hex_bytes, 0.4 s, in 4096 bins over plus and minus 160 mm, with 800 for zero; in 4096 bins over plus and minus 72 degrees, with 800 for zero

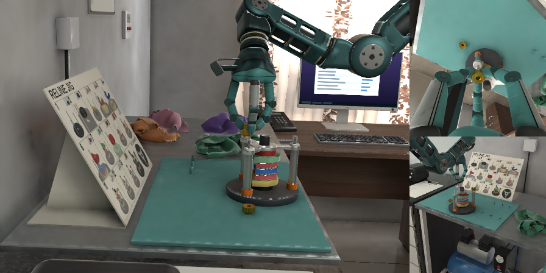R 105 216 1058, 0 100 0, -1 0 100, 21, tips 0 -18 152, 17 10 152, -17 10 152. Base. Camera 400, 1 23 97, 100 -3 0

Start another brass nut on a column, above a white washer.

7F3807906800800800F5E800800800800800800800800800800800800
